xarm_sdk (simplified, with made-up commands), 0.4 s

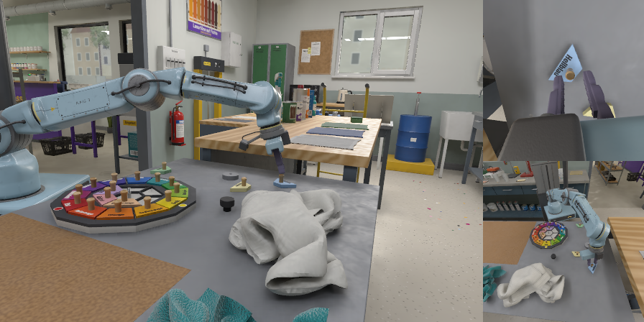R 831 29 55, 30 -4 -95, -9 -100 1, 27. Base. Camera 734 -825 268, -2 97 -23, 100 3 3
arm.set_servo_cartesian([831.3, 29.3, 55.2, 179.6, -17.8, -5.3])
arm.set_gripper_position(316)
base.move(0.0, 0.0, 0.0)

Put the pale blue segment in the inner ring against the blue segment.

arm.set_servo_cartesian([831.5, 28.7, 52.8, 179.9, -18.2, -5.5])
